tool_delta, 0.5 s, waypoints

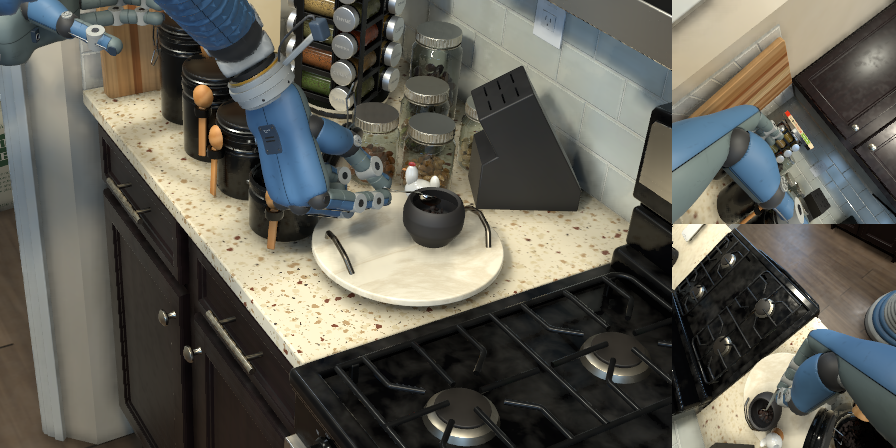R 99 829 1357, 74 52 42, -11 72 -69, 0, tips 27 64 197, 31 84 200, 11 72 101, -19 69 90. L -289 716 1665, 97 2 -22, -22 9 -97, 154, tips 26 17 196, 37 -167 199, 7 -168 200, -22 -169 194. Camera 1891, 3 55 84, 100 -5 0

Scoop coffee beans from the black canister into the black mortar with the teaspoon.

R518484501484486438501t501511497i501488496m500500500r500500500 L500500500500500500500
